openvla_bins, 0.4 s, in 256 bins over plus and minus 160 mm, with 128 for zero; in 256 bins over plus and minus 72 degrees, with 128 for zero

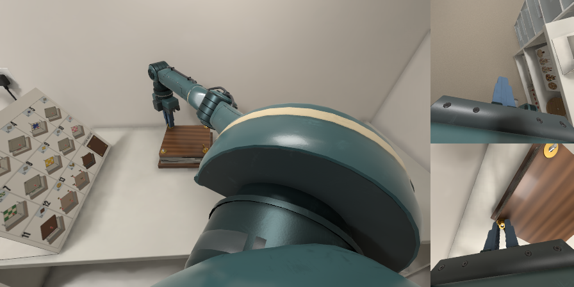R -186 -84 779, 1 77 64, 70 45 -55, 12. L -468 334 100, -33 60 73, 44 -58 68, 0. Base. Head -64 40. Camera 522, 0 -77 -64

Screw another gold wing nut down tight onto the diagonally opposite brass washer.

128 128 129 128 152 148 94 128 128 128 128 128 128 0 128 128 128 128 128
